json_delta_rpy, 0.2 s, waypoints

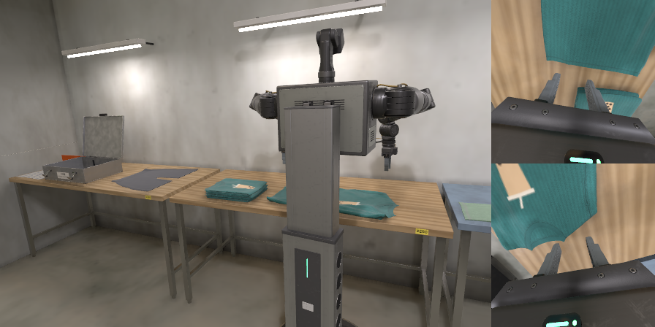R 614 -155 192, 0 0 -100, 100 -2 0, 48. L 582 438 192, 0 0 -100, -100 2 0, 48. Base. Camera -1199 -413 646, 82 53 -23, 54 -84 -6

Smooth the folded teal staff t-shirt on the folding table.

{"right": {"position": {"x": -0.9, "y": 0.1, "z": -21.4}}, "left": {"position": {"x": -0.9, "y": 0.1, "z": -20.4}, "rotation": {"roll": 0.0, "pitch": -0.1, "yaw": 0.0}}}
